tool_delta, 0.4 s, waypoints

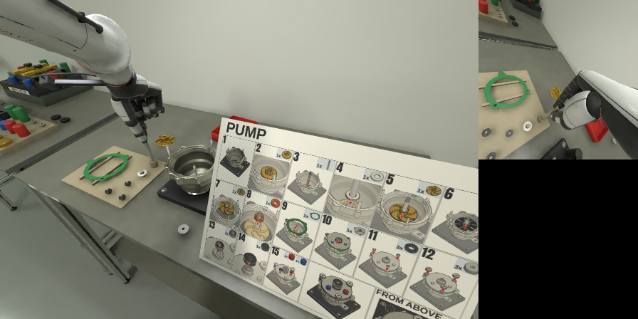R -296 333 543, 0 100 0, -20 0 98, 0, tips 21 54 176, 23 81 178, 9 64 90, -14 60 79, -31 60 72. Camera 1321, -3 63 78, 100 5 0

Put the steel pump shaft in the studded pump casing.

R485485381500500500500t502522492i503479492m500500500r500500500l501500500
